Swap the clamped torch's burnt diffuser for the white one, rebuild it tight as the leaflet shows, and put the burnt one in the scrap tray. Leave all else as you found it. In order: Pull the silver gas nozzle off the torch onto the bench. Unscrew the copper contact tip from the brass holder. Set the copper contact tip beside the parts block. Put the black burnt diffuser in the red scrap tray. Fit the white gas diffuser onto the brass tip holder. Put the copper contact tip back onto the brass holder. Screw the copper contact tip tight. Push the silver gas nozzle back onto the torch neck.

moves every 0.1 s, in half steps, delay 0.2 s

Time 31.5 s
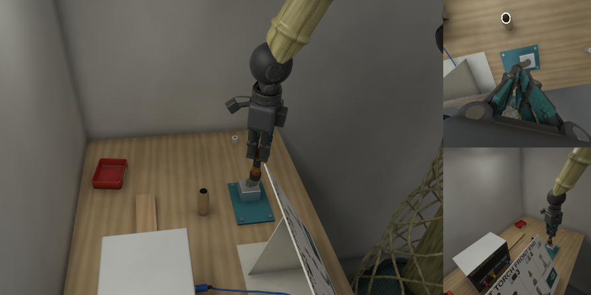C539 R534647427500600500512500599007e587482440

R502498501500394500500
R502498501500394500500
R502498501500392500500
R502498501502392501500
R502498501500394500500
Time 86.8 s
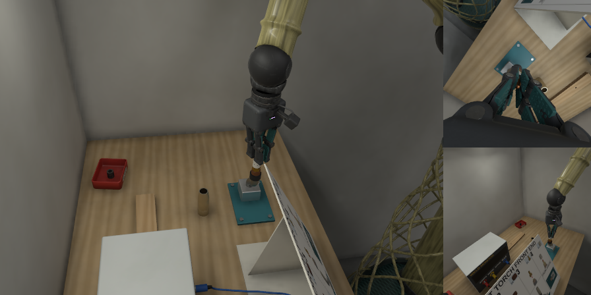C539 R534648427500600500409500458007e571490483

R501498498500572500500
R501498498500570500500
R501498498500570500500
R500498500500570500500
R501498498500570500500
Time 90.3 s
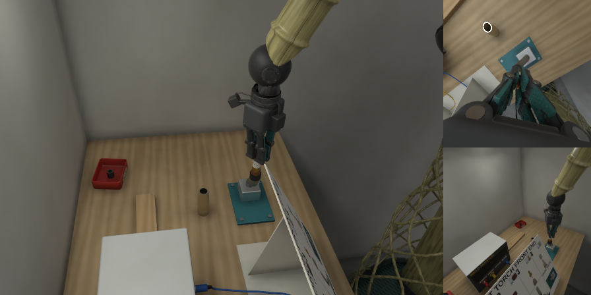C539 R534648427501600500567500574006e591484428

R501500498500518500500
hold
hold
R501500498500504500520
hold
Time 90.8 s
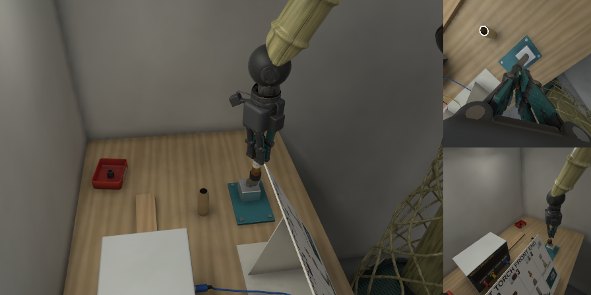C539 R534648427501600500575499567006e591484426

hold
hold
R502498501
hold
hold
R500500500
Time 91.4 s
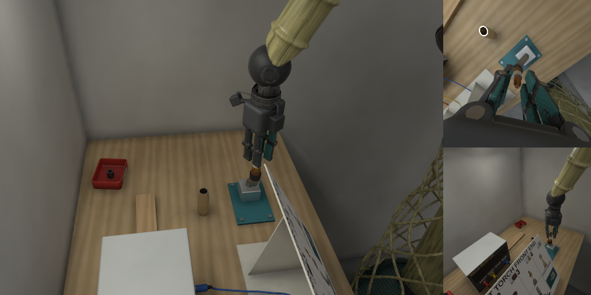C539 R534648427501600500576499565026e591484426

hold
R500488500
R500470500
R494448499499502502506
R480430496500504500500
R453444491500504500515
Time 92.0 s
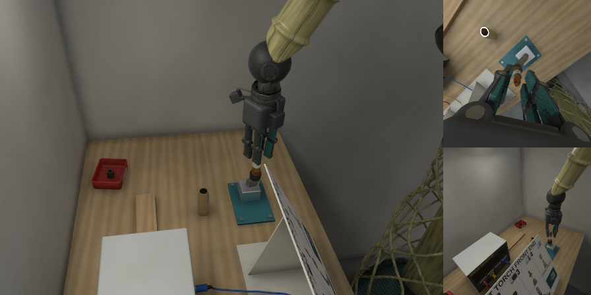C539 R533644427501600500576500565026e596481426

R422486486500504500500
R400524484500506500509
R396542484500506500500
R411554485502506501505
R432570487
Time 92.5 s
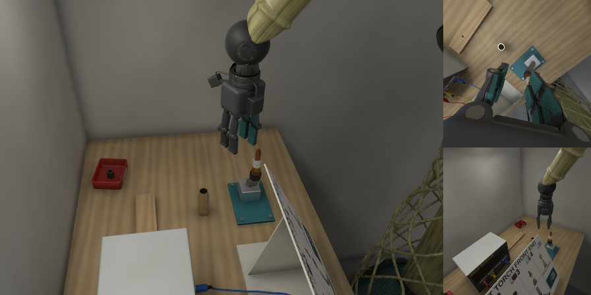C539 R512639423501600500579500561050e589488422

R455586490499504502500
R478596495499506502500
R493586501
R500560500499502502500
R503532499499502502500
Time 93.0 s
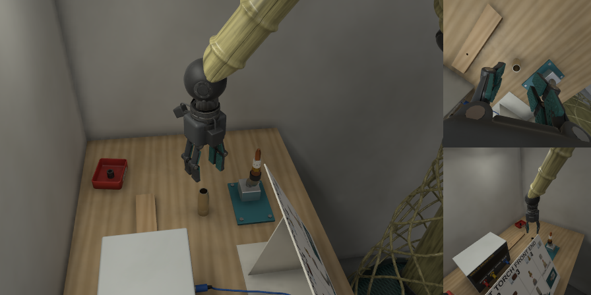C539 R501661421501600500582499558056e571505419

R504512500
hold
hold
R501520498499500502494
R501544498
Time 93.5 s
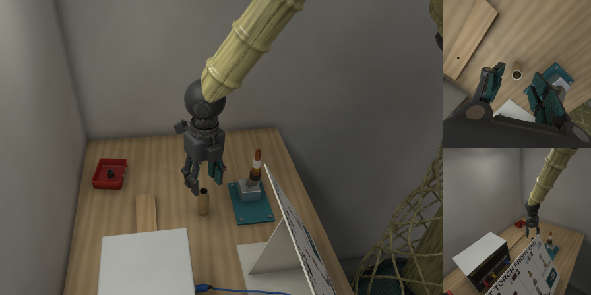C539 R501666421500600500582500557056e569508419

R500568500
R498578499
R500564500
R501542498500500500500
R503518499
